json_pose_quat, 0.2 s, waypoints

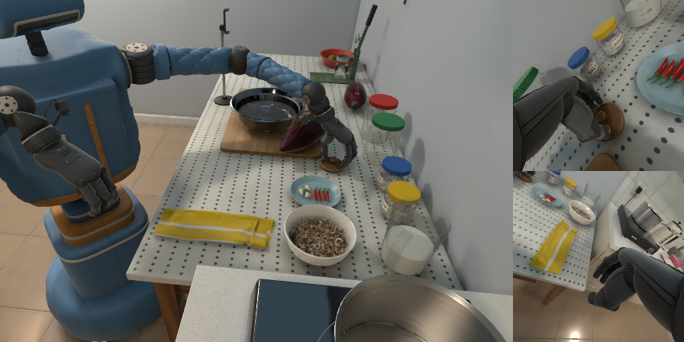R 517 -44 176, 0 0 -100, 88 47 0, 29, tips 17 24 123, 26 70 125, 6 70 125, -15 70 121. L 615 640 34, 0 0 -100, -90 -43 0, 44, tips 17 -17 123, 26 -77 125, 6 -77 125, -15 -77 121. Camera 1110 -119 647, -60 52 -61, 64 77 3
{"right": {"position": [0.517, -0.044, 0.176], "rotation": [0.002, -0.515, -0.857, 0.001], "gripper": 0.029, "thumb": [0.017, 0.024, 0.123], "index": [0.026, 0.070, 0.125], "middle": [0.006, 0.070, 0.125], "ring": [-0.015, 0.070, 0.121]}, "left": {"position": [0.615, 0.640, 0.034], "rotation": [0.001, -0.844, 0.536, 0.001], "gripper": 0.044, "thumb": [0.017, -0.017, 0.123], "index": [0.026, -0.077, 0.125], "middle": [0.006, -0.077, 0.125], "ring": [-0.015, -0.077, 0.121]}}

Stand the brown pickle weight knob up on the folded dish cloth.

{"right": {"index": [0.026, 0.071, 0.124], "ring": [-0.014, 0.070, 0.121]}, "left": {"position": [0.616, 0.641, 0.035], "gripper": 0.043, "thumb": [0.017, -0.016, 0.123], "index": [0.027, -0.077, 0.125], "ring": [-0.016, -0.077, 0.121]}}
